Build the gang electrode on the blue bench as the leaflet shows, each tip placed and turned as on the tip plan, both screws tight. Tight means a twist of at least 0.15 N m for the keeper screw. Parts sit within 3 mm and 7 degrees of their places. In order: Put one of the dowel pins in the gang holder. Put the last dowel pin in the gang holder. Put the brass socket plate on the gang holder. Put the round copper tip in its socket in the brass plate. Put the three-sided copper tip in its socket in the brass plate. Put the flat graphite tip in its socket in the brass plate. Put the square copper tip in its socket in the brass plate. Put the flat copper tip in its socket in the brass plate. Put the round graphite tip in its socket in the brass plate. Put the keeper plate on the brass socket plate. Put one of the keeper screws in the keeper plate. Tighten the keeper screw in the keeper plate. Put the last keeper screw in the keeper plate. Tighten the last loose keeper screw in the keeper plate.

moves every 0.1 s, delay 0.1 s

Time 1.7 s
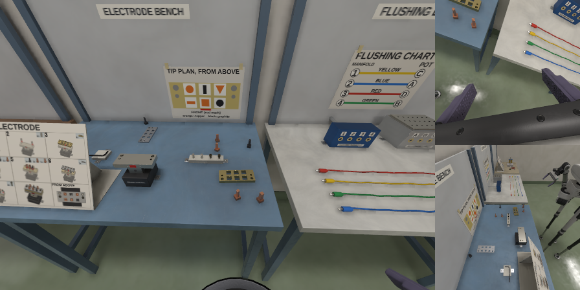C539 R572567274512579560583459538110e573599194

hold
R500500501
R501499505501499499500
R503498511501499498500
R505498518502498497500e506497507
R506496526504497495500e507495509
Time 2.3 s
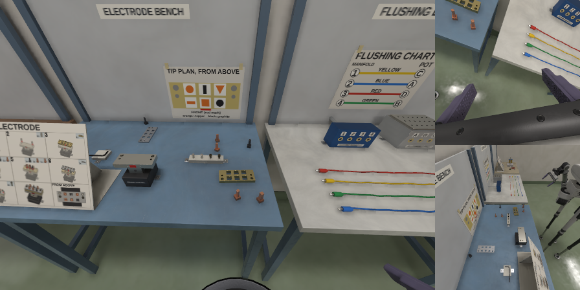C539 R573567277512578561581457539110e575599196

R507494535505495493500e510494513
R507493542506494492500e513493519
R506493549507493490500e514493522
R505491556508492487500e515491524
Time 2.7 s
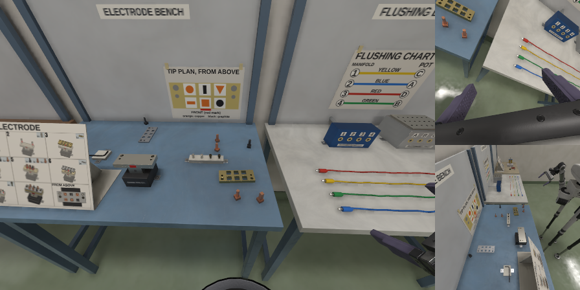C539 R575564293515572568573446541110e580596203

R502489562509491485500e516490527
R497488568511489483500e516490533
R491486573512487480500e516490537
R482485576513485477500e515488540
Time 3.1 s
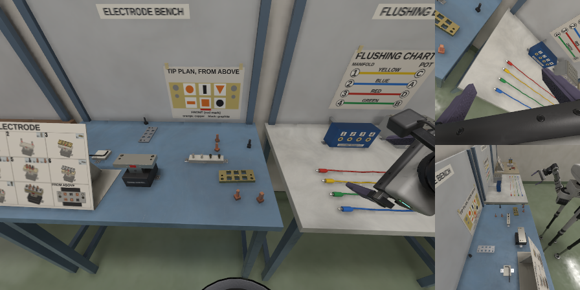C539 R576560316518561577556429542110e585592213

R472484577514483475500e513486543
R459483578516481472500e512488546
R446482576517478470500
R430484570518475468500e507486552
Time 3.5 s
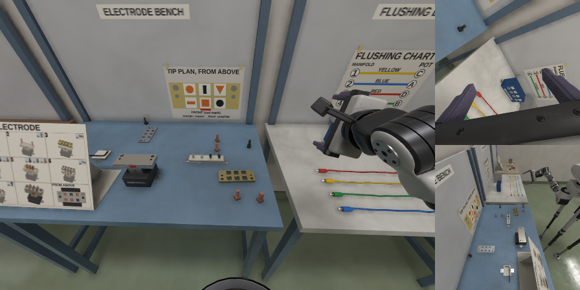C539 R565554348515538591517408535110e591586231

R417484562521473466500e502481550
R405483549523471464500e499483551
R398481534526470464500e495484552
R397480519529471464500e493485548
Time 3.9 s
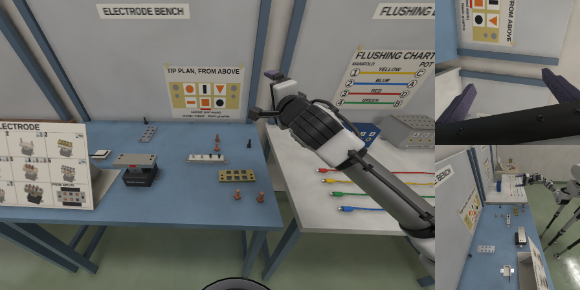C539 R532546374489508599462407504110e593578254

R399478503533471463500e491485543
R404480489535471463500e489487539
R412484478537472463500e488486534
R421491469539474463500e487488531
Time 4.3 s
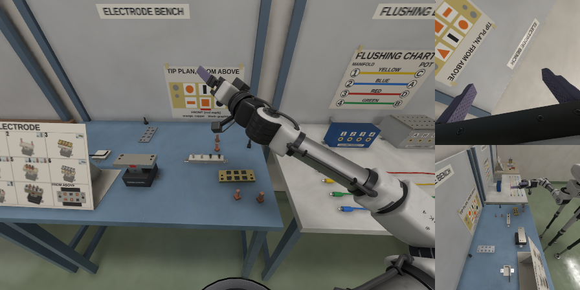C539 R485537376442481579432457440110e587570276

R430502465541475462500
R439514463541476462500
R449528465539477462500e487490524
R460539470538478462500e487492523
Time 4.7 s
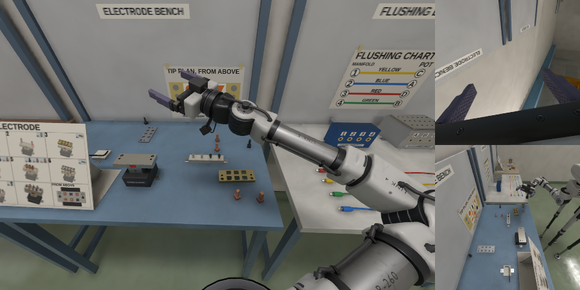C539 R457540361410487541457535417110e582565287

R470549477536479461500e486492523
R481554484534480461500e485490521
R492556493532482462500e485490519
R502556501530483463500e485490518
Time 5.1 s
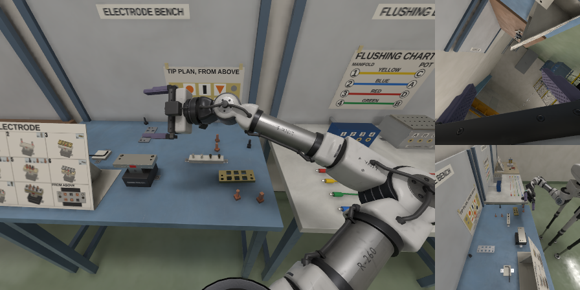C539 R446561352405527515515582445110e576562296

R510552508527484463500e485491518
R517547514525486464500e485490516
R522540519522488466500e485489514
R526532522520490468500e485490513
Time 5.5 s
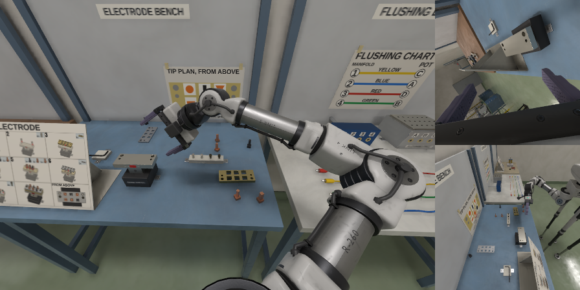C539 R450580356423563513560578482110e571560302

R528524524518491469500e486491512
R529517524516493471500e487492511
R528511523513495474500e488493510
R526506522511496477500e490494508
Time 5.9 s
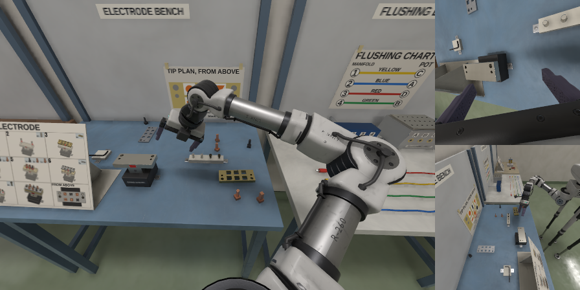C539 R463592367459587526591540512110e565556308

R523503519510497480500e490494507
R520500516508498483500e492494505
R517498513506499486500e493496505
R513498511505500489500e494497504
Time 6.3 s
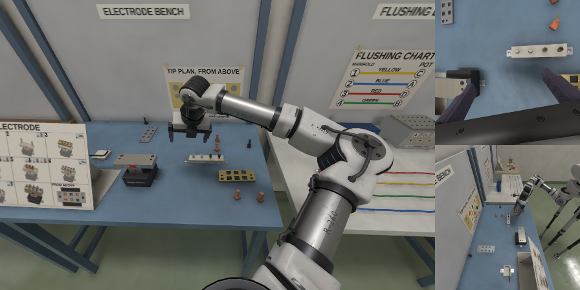C539 R471593374480591536597514519110e562555310

R509498508504500492500e496498503
R506498505503500495500e497499502
R503499502501500498500
R500500500
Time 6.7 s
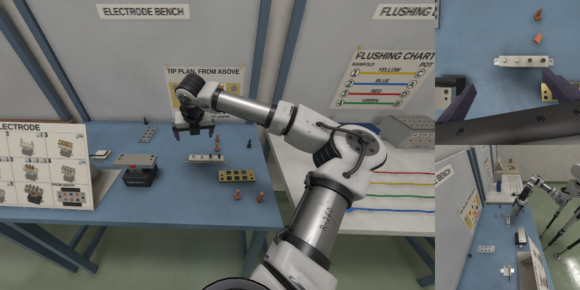C539 R476592378492591542598500520110e560554311

hold
hold
R500510502500500500481
R499521504500500500460
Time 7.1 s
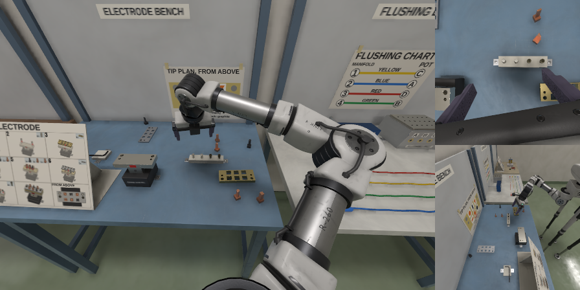C539 R476593378492591541598500520110e560554312

R499535507501500500460
R498543509501500500460
R498545509
R498541509501499500460
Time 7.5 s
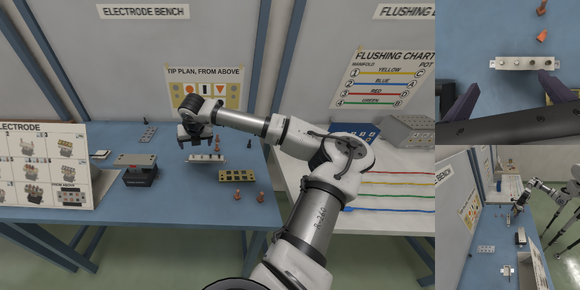C539 R475610381492590542598500520083e560562314

R498531508501499500460
R499519506500500500460
R500509503
hold
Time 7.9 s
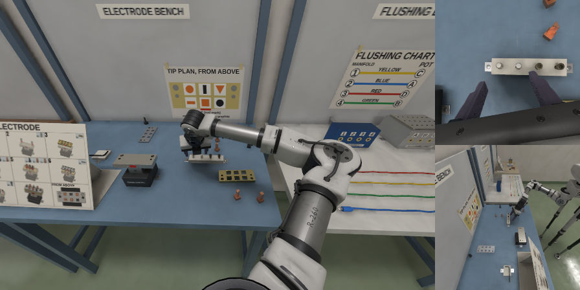C539 R475619384491590542598500520067e560566316

hold
hold
hold
hold
R496504504
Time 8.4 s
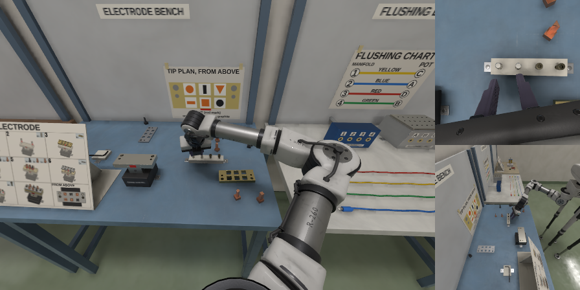C539 R475619384491590542598500520030e560567316

R492508509500499500500
R489511512500498500500
R490511512
R492511510501499500500
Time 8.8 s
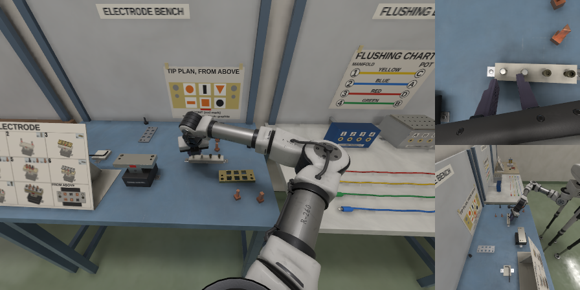C539 R471623388491590542598500522030e556569319

R495510508
R497510506
R499510504
R499509504
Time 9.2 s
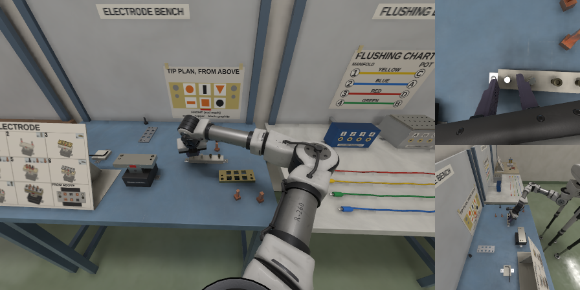C539 R469628391491590543597500522030e554571321

R499507504
R500505502
R500502501
hold
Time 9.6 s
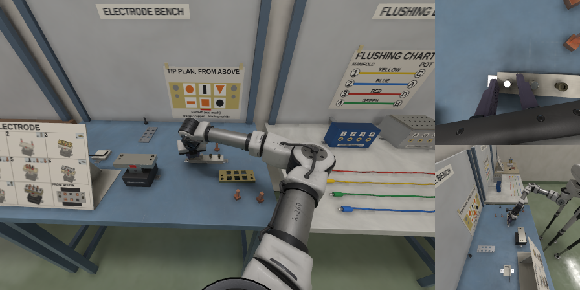C539 R469630392490590543597500522030e553573322

R500500500500500500470
hold
hold
hold
hold
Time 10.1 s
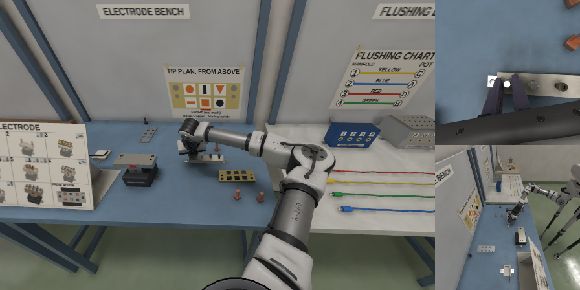C539 R469630392490590543597500522011e553573322

hold
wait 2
R500490500
R498479499
R490470496500498500500
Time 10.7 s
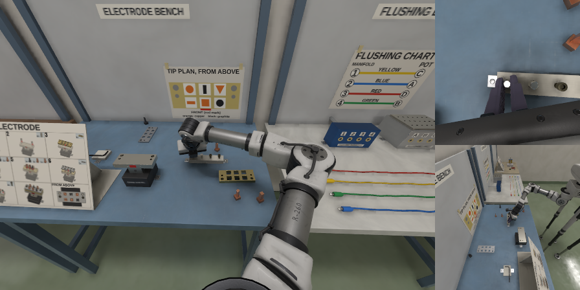C539 R469627392490590543597500522010e553570321

R479468493500495500500
R466472488500493500500
R456477484500491500500
R451480482500490500500
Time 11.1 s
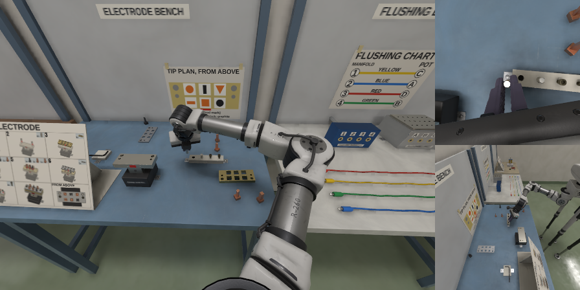C539 R459615388487590542595500530010e546565325

R451480482500490500500
R452480481500490500500
R452480481500490500500
R452481482500490501500
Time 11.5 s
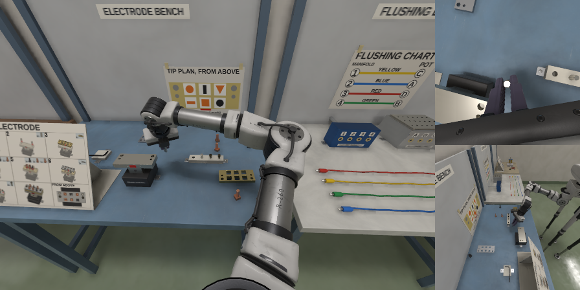C539 R438606380482590540590499544010e533560330

R451481482500490501500
R452480482500491500500
R453481482500491500500
R458488484500491500500
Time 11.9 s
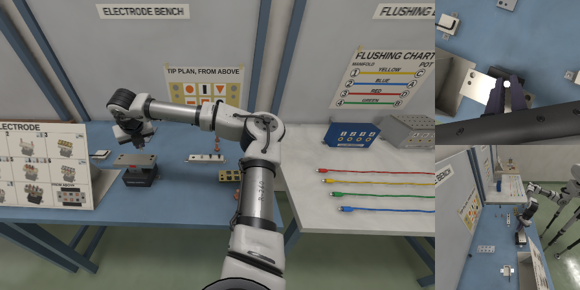C539 R418598373476590536583500556010e518556333

R465496487500493500500
R479505492500496501500
R492510496
R499509500
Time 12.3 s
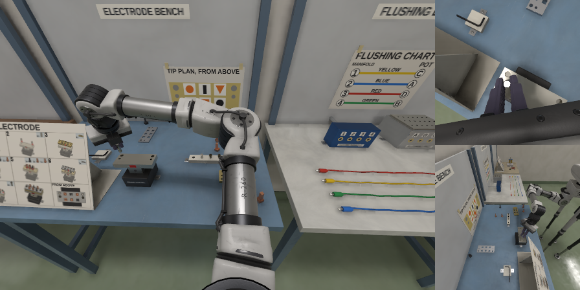C539 R406597368473590534578500562010e510556334

hold
hold
hold
R498504503
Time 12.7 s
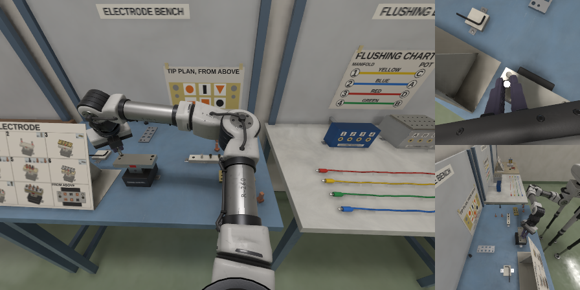C539 R405599368472590534578500563010e511557334

R495508507500499499500
R494510508
R495507506
R498504503
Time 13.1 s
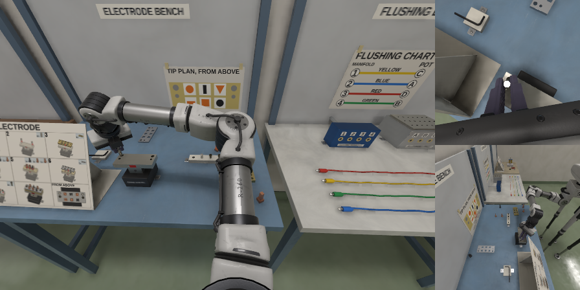C539 R403602370473590534577500563010e508559335

hold
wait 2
R500501500
R500503500
R500504500
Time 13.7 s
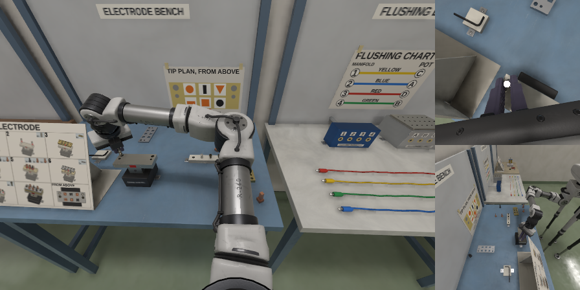C539 R403603371473590534578500563010e508560335

R500505500
R500505500
R500505500
R500504500
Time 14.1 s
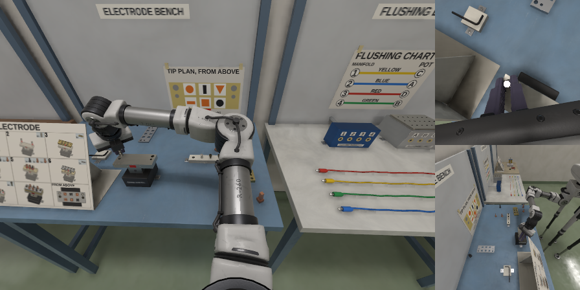C539 R403605371473590534578500563010e508560335

R500505500
hold
hold
R500501500
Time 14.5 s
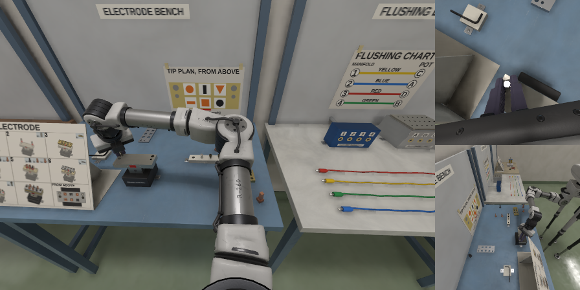C539 R403607371473590534578500563010e508561335

hold
hold
R500501500500500500514
R500501500500500500511
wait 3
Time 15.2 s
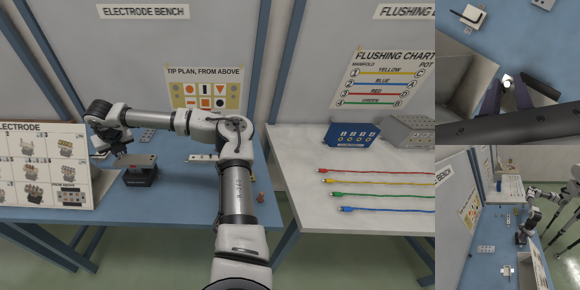C539 R403607371473590534578500563021e508561335

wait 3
R500491500
R502483500500501500504
R514481502500503500500
R528487506500506500500
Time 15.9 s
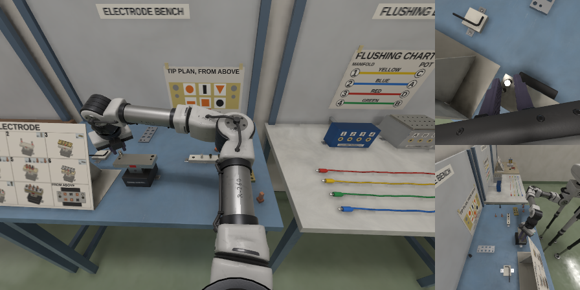C539 R404603371473590534578500562021e508560335

R541498509500508500500
R547508510500509500500e538505495
R550513510499509500500
R550513510499509500500
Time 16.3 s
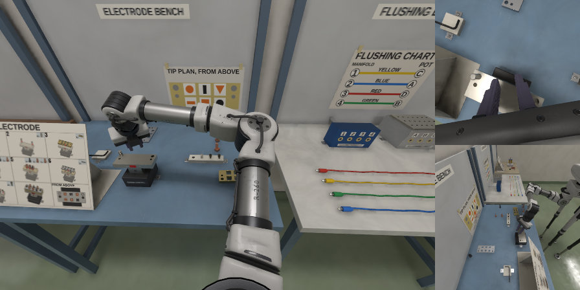C539 R424603375478590537586500551025e525559332

R551513510500510499500
R551513510500510499500
R550513510499510500505
R550513510499510500503
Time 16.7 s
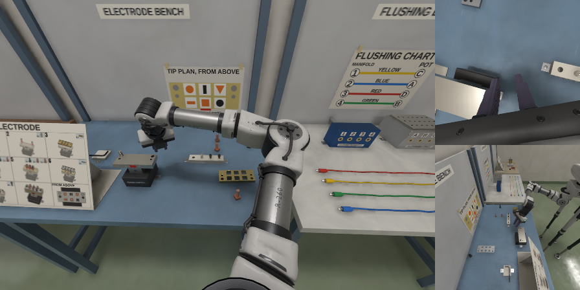C539 R443608379483590540591500540025e537561328

R550513509500510499500
R550512510500510499500
R550512510500510500500
R549513510499509500500
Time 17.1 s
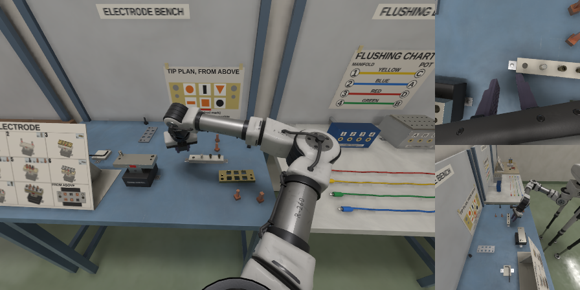C539 R464613383489590542596500526028e551563321

R541516509500507500500
R529519509500506500500
R516518507500504499504
R506514506
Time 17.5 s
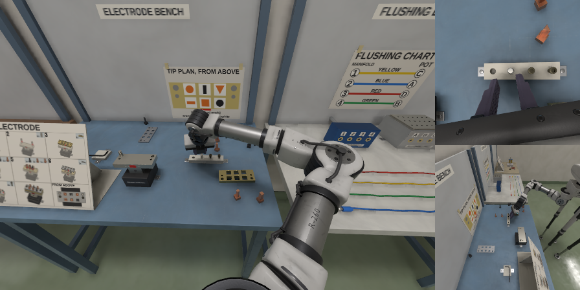C539 R479621387493590542599500516028e560567315

R500508503500500500500
hold
R500500500500500500497
hold
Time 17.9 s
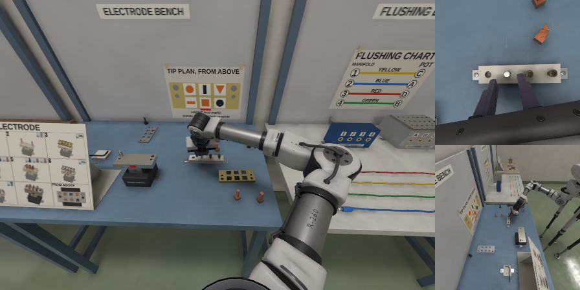C539 R480623388493590542599500516032e561569315

hold
hold
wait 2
R499504504
R499508507
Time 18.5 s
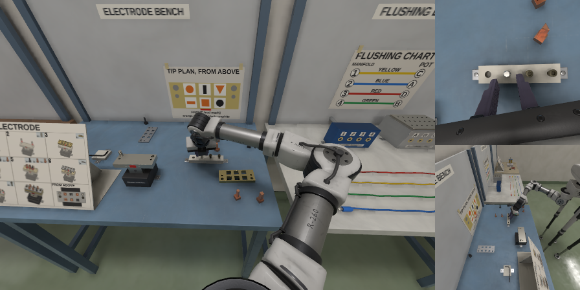C539 R480623388494590542599500516029e561568315

R499511507
R499511505
R499510504
R499508504
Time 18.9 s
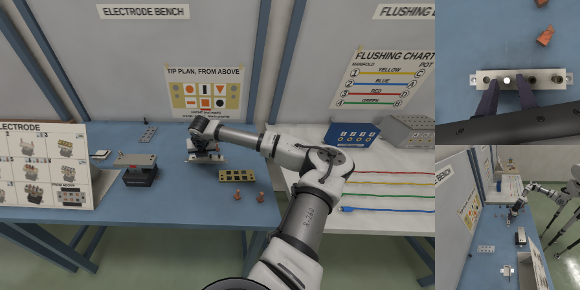C539 R479628391494591542599500516029e559571317

R499505503
hold
hold
R501500500500500500470
hold
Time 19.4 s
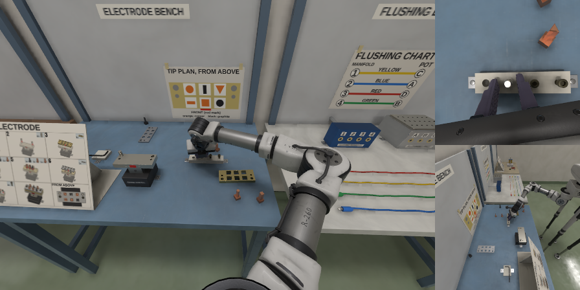C539 R479630392493590542599500516029e559572317

hold
hold
hold
hold
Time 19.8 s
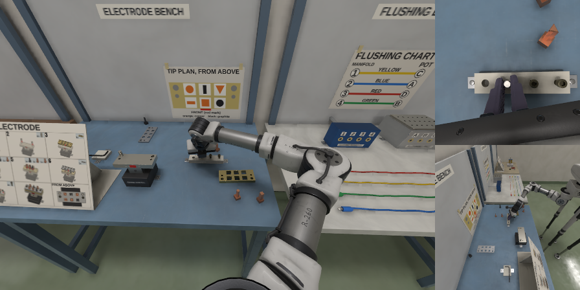C539 R479630392493590542599500516010e559572317

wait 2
R500490500
R498480499
R491471496500498500500
R482467492500496500500
